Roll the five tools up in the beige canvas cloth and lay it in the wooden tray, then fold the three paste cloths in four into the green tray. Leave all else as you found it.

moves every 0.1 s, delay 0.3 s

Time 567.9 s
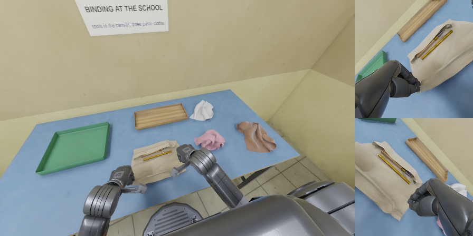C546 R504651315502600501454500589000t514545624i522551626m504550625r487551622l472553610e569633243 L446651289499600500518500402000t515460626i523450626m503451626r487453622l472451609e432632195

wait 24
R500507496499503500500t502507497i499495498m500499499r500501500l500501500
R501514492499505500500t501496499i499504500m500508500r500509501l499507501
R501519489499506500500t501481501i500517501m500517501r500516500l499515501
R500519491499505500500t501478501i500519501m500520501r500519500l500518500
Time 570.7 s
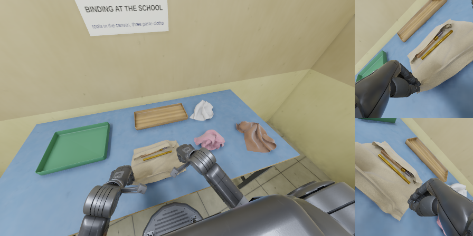C546 R504651315502600501454500589000t514545624i522551626m504550625r487551622l472553610e569633243 L446651289499600500518500402000t515460626i523450626m503451626r487453622l472451609e432632195

R500521495t500478501i499518500m501513500l501517499
R500520499i499511499m500511499r500510499
R501514500t500494500r500506499l501506499
R500505501500501500500r500504500
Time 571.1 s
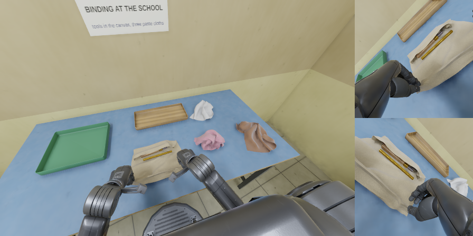C546 R505658311502600499460502592025t515527625i522568627m504567626r487568622l471569610e569632236 L446651289499600500518500402000t515460626i523450626m503451626r487453622l472451609e432632195

hold
hold
hold
hold
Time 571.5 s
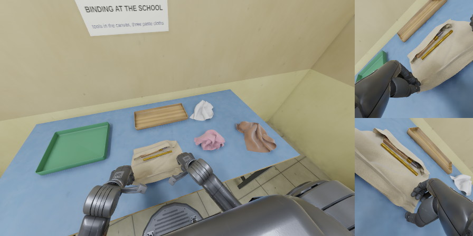C546 R505663311502600499461502592042t515519625i521575625m504575625r487575622l473577609e569632234 L446651289499600500518500402000t515460626i523450626m503451626r487453622l472451609e432632195

hold
Rt500504500i500497500m500497500r500497500l500497500
R500500500t500507500i500495500m500495500r500494500l500495500
Ri500495500l500495500
Rt500505500i500495500m500495500r500494500l500495500
Rt500505500i500495500m500495500r500494500l500495500
Rt500505500i500495500m500495500r500494500l500495500
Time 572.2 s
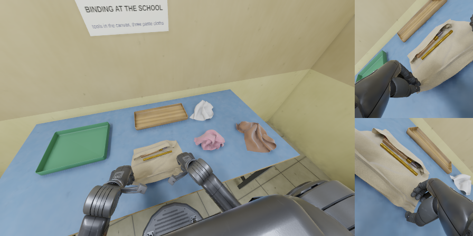C546 R505663311502600499461502592034t515523625i521572625m504572625r487572622l473574609e569632234 L446651289499600500518500402000t515460626i523450626m503451626r487453622l472451609e432632195

Rt500505500i500494500m500495500r500494500l500495500
R500500500t500505500i500494500m500495500r500494500l500495500
R500500499t500505500i500494500m500495500r500494500l500495500
R500500498t500505500i500494500m500495500r500494500l500495500
